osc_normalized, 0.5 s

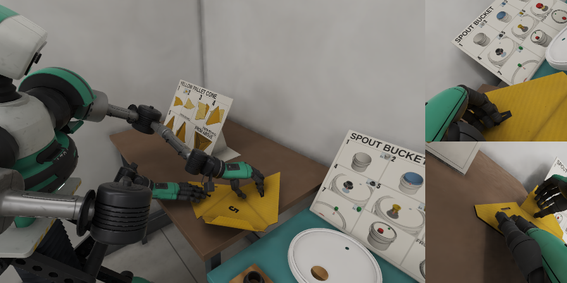R 361 144 784, 25 6 -97, 94 22 25, 30, tips 56 104 74, 27 144 96, 4 154 101, -18 145 97, -40 122 85. L 613 124 850, 40 11 -91, -91 -5 -41, 40, tips 16 -19 124, 21 -74 125, 4 -74 125, -12 -75 122, -28 -78 110. Base. Camera 483 -536 1392, 1 89 -46, 100 -4 -4

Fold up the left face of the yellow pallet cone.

[-0.005, 0.014, -0.007, 0.008, 0.003, 0.014, 0.45, 0.000, 0.000, 0.000, 0.000, 0.000, 0.000, 0.001, -0.007, 0.011, 0.000, 0.000, 0.000, 0.000, 0.000, 0.000, 0.000, 0.180, 0.014, 0.074, -0.080, 0.014, 0.06, 0.000, 0.000, 0.000, 0.000, 0.000, 0.000, 0.000, 0.000, 0.000, 0.000, 0.000, 0.000, 0.000, 0.000, 0.000, 0.000, 0.000, 0.000]
